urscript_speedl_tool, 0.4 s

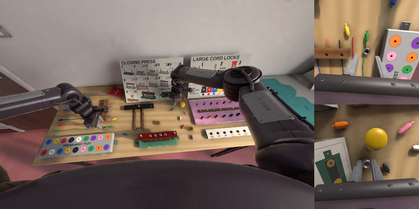R 126 669 460, 0 100 0, 8 0 -100, 21. L -346 621 269, 0 100 0, 8 0 -100, 37. Base. Head -2 56. Camera 690, 0 83 55, 100 0 0

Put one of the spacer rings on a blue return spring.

speedl(in_tool([-0.011, 0.060, -0.145, 0.00, 0.00, 0.00]), a=5) # right
rq_move(255) # right
speedl(in_tool([0.000, 0.000, 0.000, 0.00, 0.00, 0.00]), a=5) # left
rq_move(168) # left
set_base([0.000, 0.000, 0.000])
set_head([0.00, 0.00])
